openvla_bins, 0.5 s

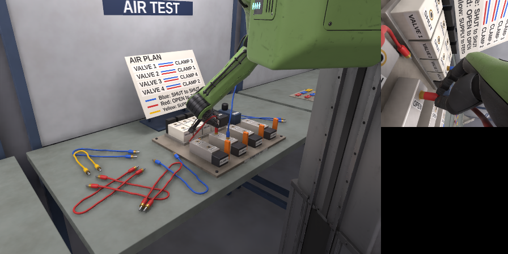R 108 -11 1068, 68 45 58, -43 -39 81, 0, tips 19 41 124, 23 59 127, 6 33 90, -10 38 104. Base. Camera 1361, 0 -92 -39

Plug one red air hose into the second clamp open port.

128 122 125 126 120 124 0 120 113 133 128 130 129 128 128 128 128 128 128 128 128 128
